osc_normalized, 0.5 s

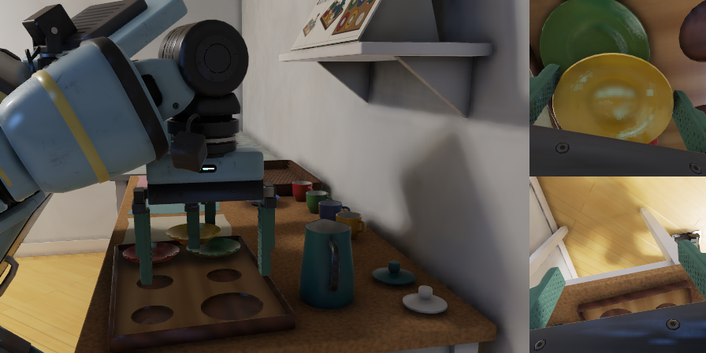R 392 -531 181, 0 0 -100, -100 0 0, 110. L 423 -50 64, 0 0 -100, -34 -94 0, 106. Base. Camera 352 -1037 378, 19 96 -20, 98 -20 0

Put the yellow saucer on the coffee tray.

[0.000, 0.000, 0.000, 0.000, 0.000, 0.000, -1.00, -0.305, -0.461, -0.016, 0.000, 0.000, 0.000, -0.81, 0.000, 0.000, 0.000]
